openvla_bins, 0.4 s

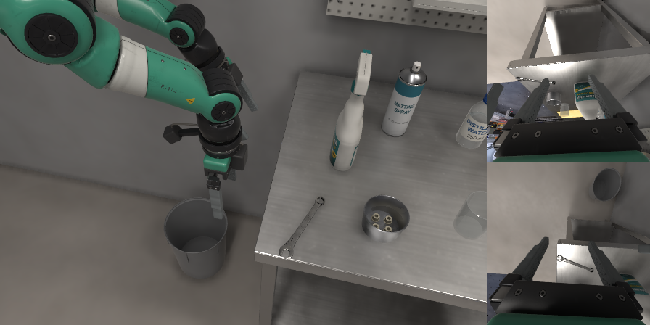R -35 58 795, 1 63 77, 25 -75 61, 80. L 9 -93 914, 48 64 60, 25 -75 61, 80. Base. Camera 784, -1 -63 -77

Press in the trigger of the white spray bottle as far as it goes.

128 128 128 128 128 128 255 128 128 128 128 128 128 255 181 182 128
